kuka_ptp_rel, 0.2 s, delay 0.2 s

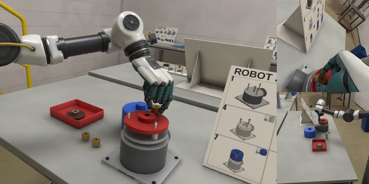R joints 69 28 30 -23 -83 65, 566 -622 152, 0 0 -100, -1 -100 0, 10, tips 15 30 124, 15 65 125, 7 45 63, -10 42 56, -22 42 51. Torso joints 337. Base. Camera 80 -902 387, 77 54 -33, 60 -80 8

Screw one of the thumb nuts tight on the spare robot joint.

PTP_REL {A1 0.03, A2 0.00, A3 -0.06, A4 -0.01, A5 0.03, A6 0.01}
GRIP(16.6)
SET_index({index_x -0.1, index_y 2.0, index_z 0.4})
